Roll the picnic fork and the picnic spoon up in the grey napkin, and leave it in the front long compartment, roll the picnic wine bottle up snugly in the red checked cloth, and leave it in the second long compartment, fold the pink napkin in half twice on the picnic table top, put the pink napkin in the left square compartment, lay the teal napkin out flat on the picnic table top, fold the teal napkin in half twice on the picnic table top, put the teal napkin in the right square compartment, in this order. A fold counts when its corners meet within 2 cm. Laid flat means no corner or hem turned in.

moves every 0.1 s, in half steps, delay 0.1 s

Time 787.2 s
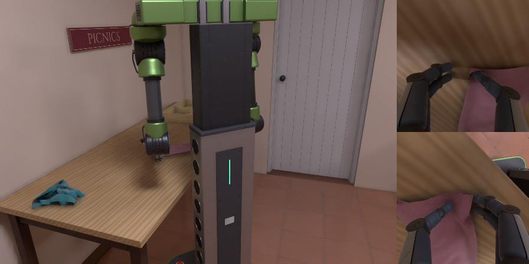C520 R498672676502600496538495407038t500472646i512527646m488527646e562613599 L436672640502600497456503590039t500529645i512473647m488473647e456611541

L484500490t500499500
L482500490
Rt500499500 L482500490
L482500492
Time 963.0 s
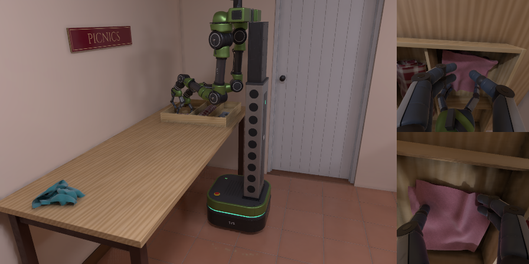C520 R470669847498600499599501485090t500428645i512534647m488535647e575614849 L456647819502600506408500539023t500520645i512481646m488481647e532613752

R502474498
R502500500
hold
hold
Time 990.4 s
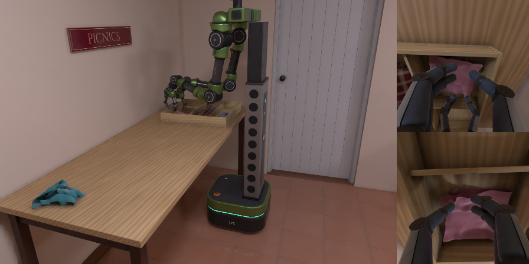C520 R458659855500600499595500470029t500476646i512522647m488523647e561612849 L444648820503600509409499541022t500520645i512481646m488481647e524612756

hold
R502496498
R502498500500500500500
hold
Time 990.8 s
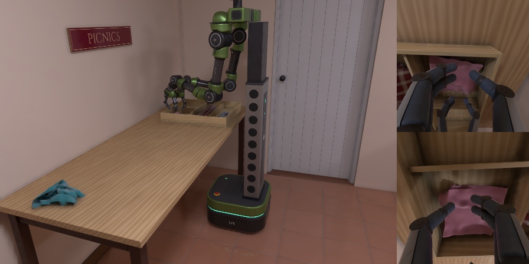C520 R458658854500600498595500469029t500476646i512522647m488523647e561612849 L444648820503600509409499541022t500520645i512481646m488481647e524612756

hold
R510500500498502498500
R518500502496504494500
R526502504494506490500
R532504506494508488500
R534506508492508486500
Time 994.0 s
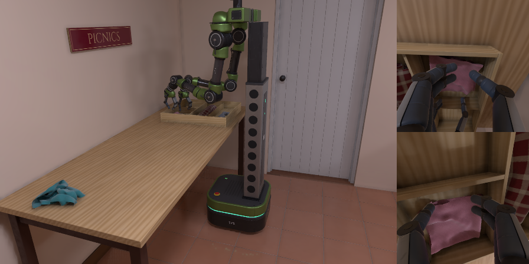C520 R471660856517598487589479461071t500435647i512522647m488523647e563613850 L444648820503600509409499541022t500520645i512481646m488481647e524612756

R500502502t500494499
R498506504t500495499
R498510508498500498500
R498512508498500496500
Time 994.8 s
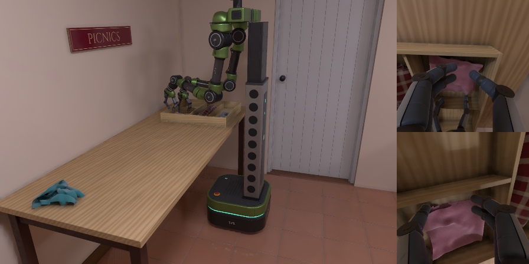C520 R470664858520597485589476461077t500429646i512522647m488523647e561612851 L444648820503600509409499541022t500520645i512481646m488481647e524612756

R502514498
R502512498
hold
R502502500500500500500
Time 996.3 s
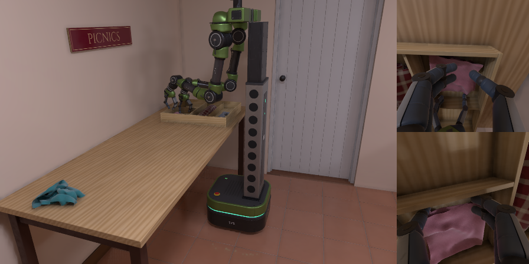C520 R473666858520597485589476461077t500429646i512522647m488523647e564613851 L444648820503600509409499541022t500520645i512481646m488481647e524612756

R510504490
R508504490
R502502492
R496502494
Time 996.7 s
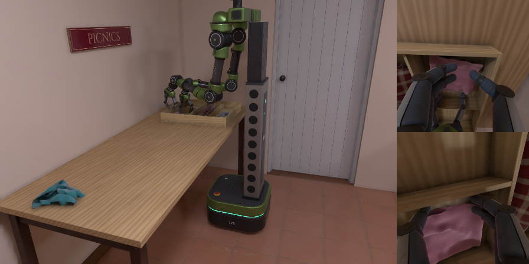C520 R474666856520597485589476461077t500429646i512522647m488523647e565613850 L444648820503600509409499541022t500520645i512481646m488481647e524612756

R490500498
R488500500t500499500
R486500500498500498500
R486500500
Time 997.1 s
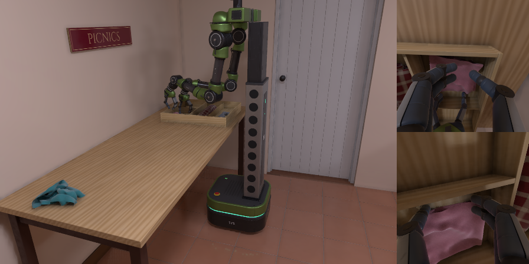C520 R472666856520597485589476461077t500428646i512522647m488523647e563613850 L444648820503600509409499541022t500520645i512481646m488481647e524612756

R486500502t500499499
R486502502t500498499
R486502502500500500500
R486502502t500498499
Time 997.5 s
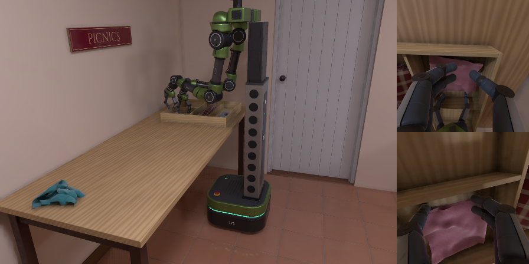C520 R469666856520597485589476461078t500428645i512522647m488523647e560612851 L444648820503600509409499541022t500520645i512481646m488481647e524612756

R486502502
R488502502t500499499
R490500502
R494500502t500501501
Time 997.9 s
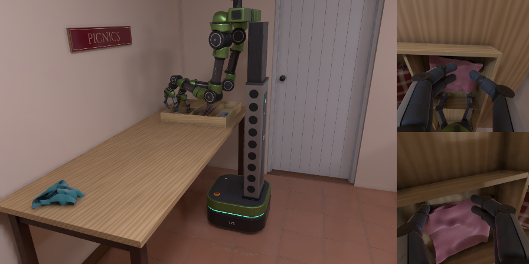C520 R467667857520597485589476461078t500428645i512522647m488523647e558612851 L444648820503600509409499541022t500520645i512481646m488481647e524612756

hold
Rt500502502
hold
Rt500500501
Rt500499500
Rt500498499
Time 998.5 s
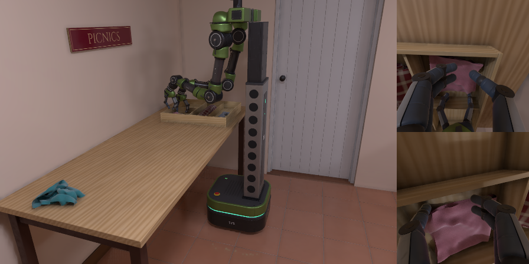C520 R466666857519597485589476461076t500429647i512522647m488523647e557612851 L444648820503600509409499541022t500520645i512481646m488481647e524612756

R502498500t500497498
R500492502t500497498
R498482504t500497498
R496472504t500500499
R496466502502500502500t500501501
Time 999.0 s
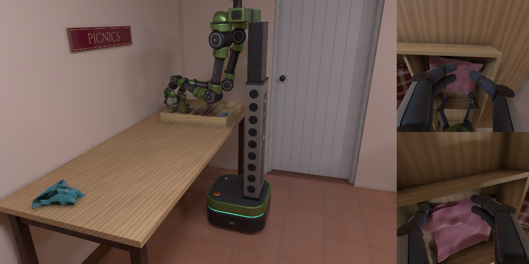C520 R466665858520597485589476461079t500426645i512522647m488523647e556611851 L443648820503600509409499541022t500520645i512481646m488481647e524612756

R494464500502498504500t500502501
R492464496504498506500
R488466492504498508500
R488466490504498508500
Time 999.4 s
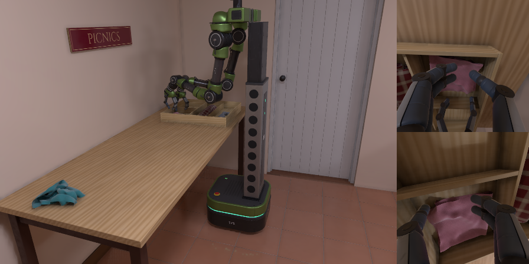C520 R464659858518597486590478461078t500428646i512522647m488523647e556611851 L444648820503600509409499541022t500520645i512481646m488481647e524612756

R486466488504498508500
R488468488504498508500
R488474486504498506500
R492482490502498504500
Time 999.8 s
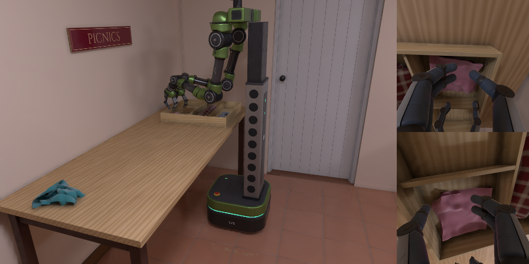C520 R462654856513599489591483462077t500428646i512522647m488523647e555611850 L444648820503600509409499541022t500520645i512481646m488481647e524612756

hold
R498494498500500502500
hold
hold
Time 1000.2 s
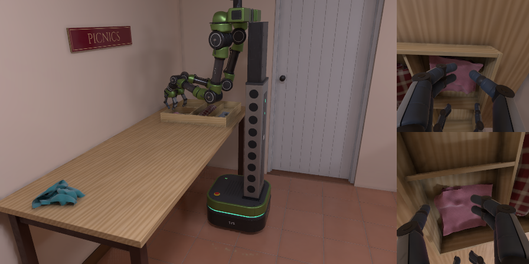C520 R461652855512599490591485462077t500428646i512522647m488523647e555611850 L444648820503600509409499541022t500520645i512481646m488481647e524612756

hold
R510502502502500498500
R518504504
R528510508504500496500
R534514510504500494500
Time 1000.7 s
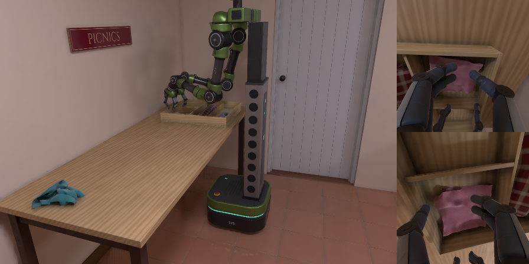C520 R462653855513599491591485462077t500428646i512522647m488523647e557611850 L444648820503600509409499541022t500520645i512481646m488481647e524612756

R536520510506500492500
R534522508506500492500
R530524506508498492500
R526526504508498494500
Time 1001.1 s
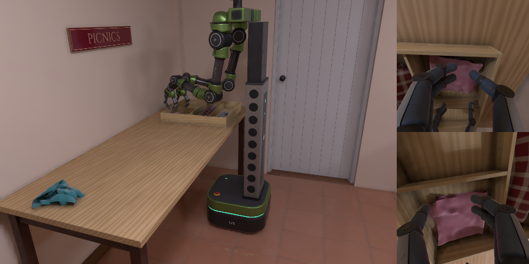C520 R468656857517598494591482462077t500428646i512522647m488523647e560612850 L444648820503600509409499541022t500520645i512481646m488481647e524612756

R522528502506500494500
R518530500506500494500
R514532498506500492500
R510532496506500494500
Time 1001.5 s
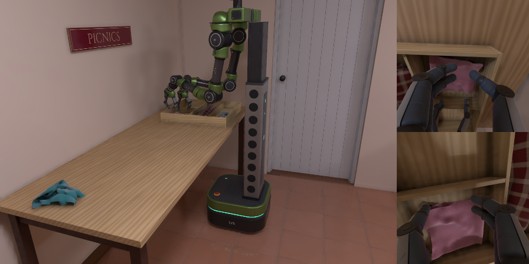C520 R471661858521598497590480461077t500428646i512522647m488523647e561612850 L444648820503600509409499541022t500520645i512481646m488481647e524612756

R506530494504500494500
R506524496504500496500
R504514496
hold
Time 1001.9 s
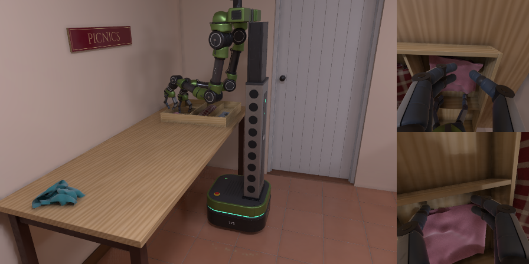C520 R472666857524597500589478461077t500428646i512522647m488523647e561612849 L444648820503600509409499541022t500520645i512481646m488481647e524612756

hold
R502500500
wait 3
R500500498
R498502496
R494502494500500502500
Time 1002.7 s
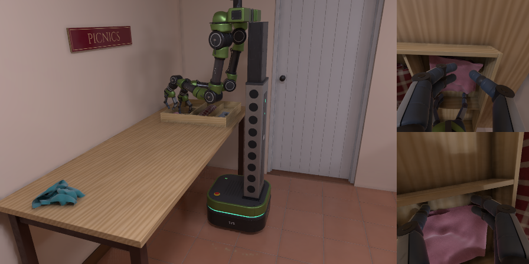C520 R472667857524597500589478461077t500428646i512522647m488523647e561612849 L444648820503600509409499541022t500520645i512481646m488481647e524612756

R492502494
R490504494
R490504494
R488502492t500499500
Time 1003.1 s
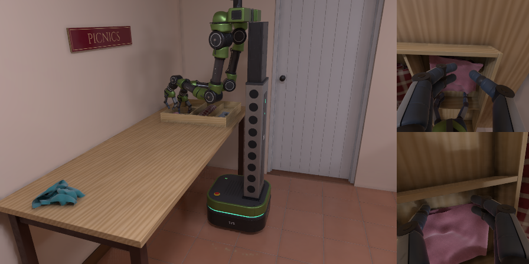C520 R470667856523597500589479461077t500429646i512522647m488523647e560612849 L444648820503600509409499541022t500520645i512481646m488481647e524612756

R488502494
R488502496
R490502498t500499499
R490502498t500498499
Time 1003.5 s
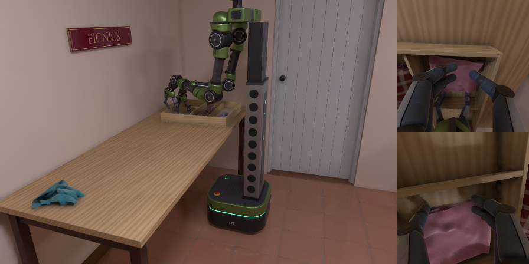C520 R468667855523597501590479461077t500428646i512522647m488523647e557612849 L444648820503600509409499541022t500520645i512481646m488481647e524612757

R490502500
R488502502t500498499
R490502502
R490502502t500500499
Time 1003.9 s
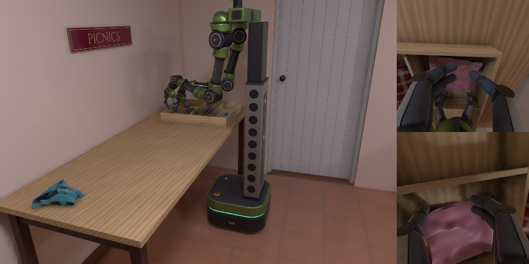C520 R466667855523597501590479461078t500427645i512522647m488523647e555611849 L444648820503600509409499541022t500520645i512481646m488481647e524612757

R490502504t500501500
R488500504t500501501
R488502504t500502502
R490502504t500503503
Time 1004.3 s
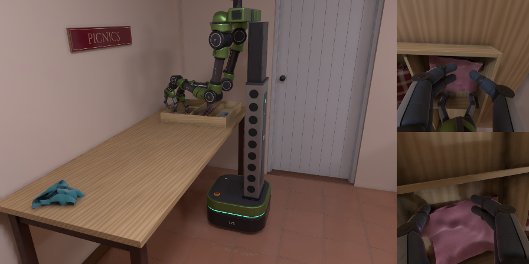C520 R464667856523597501590479461076t500429646i512522647m488523647e553611849 L444648820503600509409499541022t500520645i512481646m488481647e524612756

R492502504t500502502
R494504502t500498500
Rt500493497
Rt500496498
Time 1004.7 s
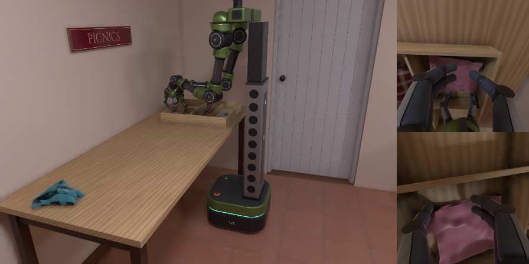C520 R462667857522597501590480461073t500433648i512522647m488523647e552610849 L444648820503600509409499541022t500520645i512481646m488481647e524612757

Rt500497498
Rt500497498
hold
Rt500496498
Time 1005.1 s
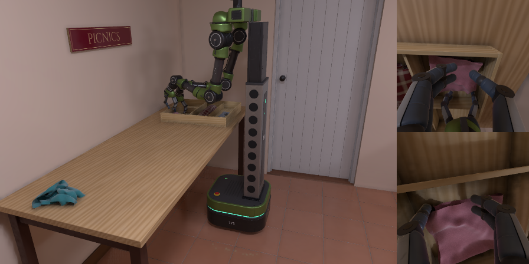C520 R462667857523597501590480461077t500428645i512522647m488523647e552610849 L444648820503600509409499541022t500520645i512481646m488481647e524612757

R502498504498500498500t500496498
R502490508496500498500
R502478512494502500500t500499500
R504464514494502502500t500502501
R504454514494500506500
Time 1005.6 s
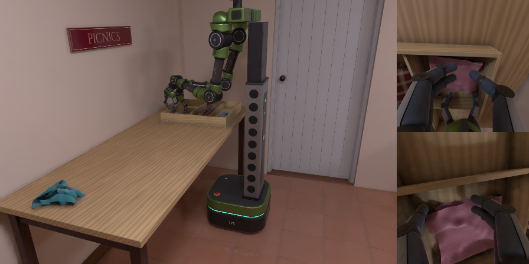C520 R462665858523597498589478461080t500425644i512522647m488523647e552610850 L443648820503600509409499541022t500520645i512481646m488481647e524612756

R504446512494500508500t500502501
R504444510496500510500
R502444508496500510500
R498450506498500510500
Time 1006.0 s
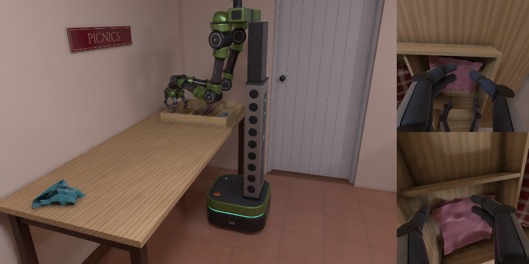C520 R462657860518598496590482461078t500427645i512522647m488523647e554611851 L444648820503600509409499541022t500520645i512481646m488481647e524612756

R492458504498498508500
R482466504
R472470504498496502500
R460476504
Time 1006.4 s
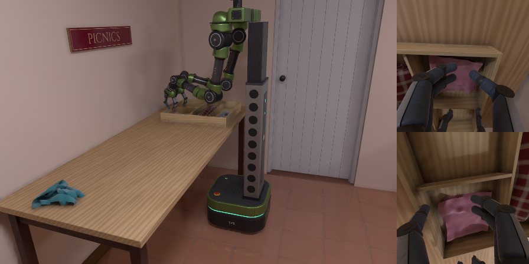C520 R460650861514599495591485462078t500428645i512522647m488523647e552610851 L444648820503600509409499541022t500520645i512481646m488481647e524612756

R450480507500496500500
R448486507500496500500
R456490507
R470494506
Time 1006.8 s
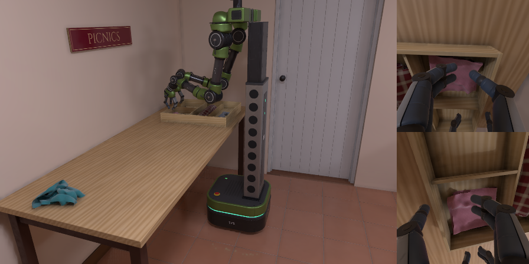C520 R452647862514599494592485464078t500428645i512522647m488523647e544608852 L444648820503600509409499541022t500520645i512481646m488481647e524612756

R484496504
hold
hold
hold
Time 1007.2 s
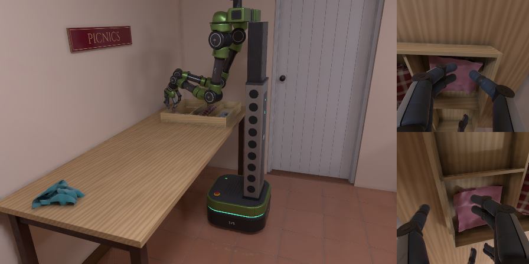C520 R449647863514599494592485465078t500428645i512522647m488523647e542607852 L444648820503600509409499541022t500520645i512481646m488481647e525612756

L506504504498500500500t500504500i500495500m500495500
L512508510496500500500t500513500i500487500m500487500
L518510518496500502500t500521500i500479500m500479500
L522512522494502502500t500521500i500479500m500479500
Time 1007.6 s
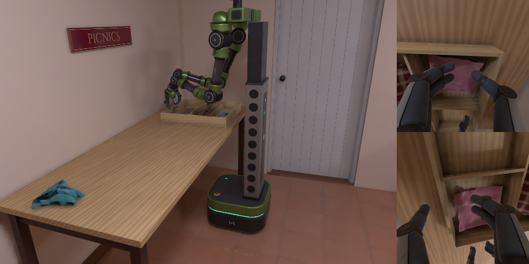C520 R449647863514599494592485465078t500428645i512522647m488523647e542607852 L445649822503600508409500541043t500531646i512471647m488471647e525612757

L524512524i500485500
L522512522494502502500
L520512522
L518512518496500502500
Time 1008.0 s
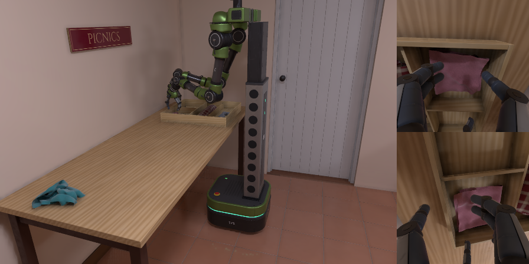C520 R449647863514599494592485465078t500428645i512522647m488523647e542607852 L448651825502600505409500542071t500545645i512456647m488457647e525612758

L512508512
L508502506498500502500
hold
hold
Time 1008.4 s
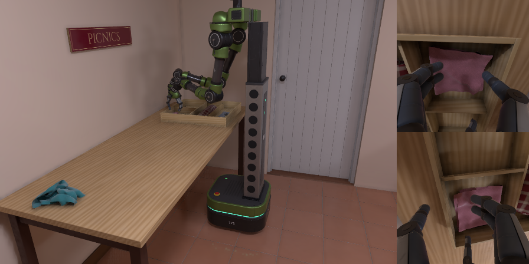C520 R449647863514599494592485465078t500428645i512522647m488523647e542607852 L450652827501600503409500541072t500545645i512456647m488456647e526612758

hold
Lt500510500i500508500m500509500
Lt500507501m500508500
Lt500506501i500508500m500508500
Lt500505501i500507500m500507500
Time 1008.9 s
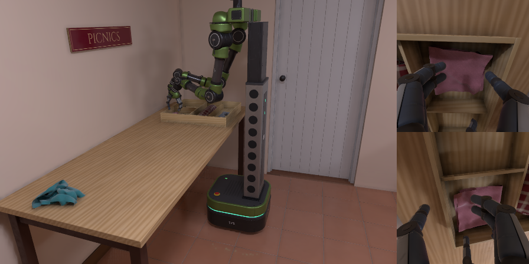C520 R449647863514599494592485465078t500428645i512522647m488523647e542607852 L450652827501600503409500542072t500552646i512463647m488463647e526612758

Lt500505500i500507500m500507500
Lt500506500i500507500m500507500
Lt500505500i500506500m500507500
Lt500505500i500506500m500507500
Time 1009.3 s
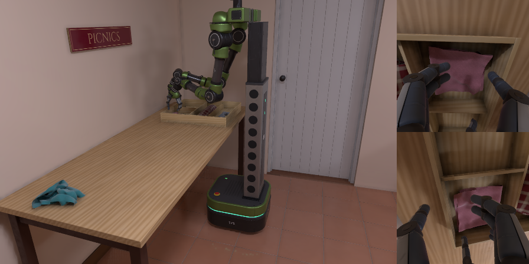C520 R449647863514599494592485465078t500428645i512522647m488523647e542607852 L450652827501600503409500542071t500558647i512470647m488471647e526612758

Lt500504500i500506500m500506500
Lt500504500i500505500
Lt500504500
Lt500504500
